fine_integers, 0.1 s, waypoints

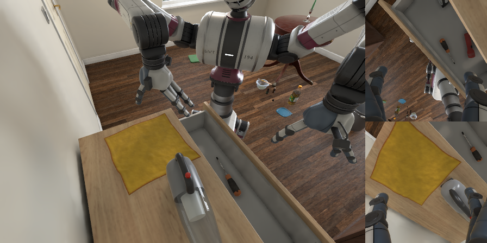R 552 -169 423, 0 0 -100, 0 100 0, 126, tips 0 -76 145, 23 103 129, 0 74 147, -23 103 129. L 568 272 410, 0 0 -100, 0 -100 0, 126, tips 0 76 145, 23 -103 129, 0 -74 147, -23 -103 129. Camera 962 45 826, -65 -21 -73, -31 95 0
55158,-16936,42285,2,31410,9,12610,0,-7552,14500,2303,10260,12922,0,7362,14675,-2303,10260,12922,56820,27183,40995,-31396,-5,-20,12610,0,7554,14499,2303,-10264,12915,0,-7408,14653,-2303,-10264,12915

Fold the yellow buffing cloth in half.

55155,-16935,42262,-3,31416,-4,12610,0,-7528,14510,2303,10306,12908,0,7360,14675,-2303,10306,12908,56849,27186,40975,-31419,-3,2,12610,0,7464,14493,2303,-10310,12911,0,-7258,14653,-2303,-10310,12911
